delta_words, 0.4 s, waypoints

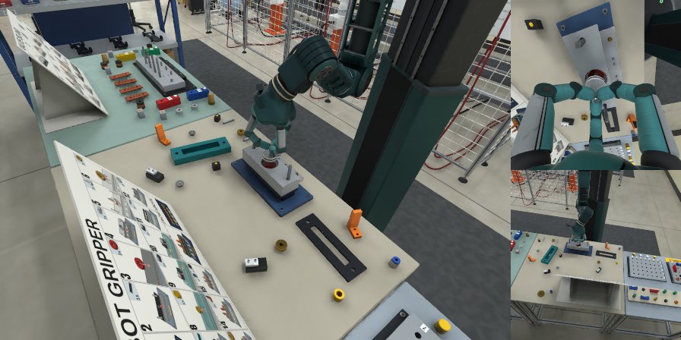R 54 437 544, 1 100 -2, 98 -1 -20, 5, tips 0 -11 135, 9 5 136, -9 5 136. Base. Camera 551, 2 68 73, 100 -4 0

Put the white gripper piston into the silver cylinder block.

R right 1 down 12 away 1 close 5t500505496i491495493m509495493 B500500500
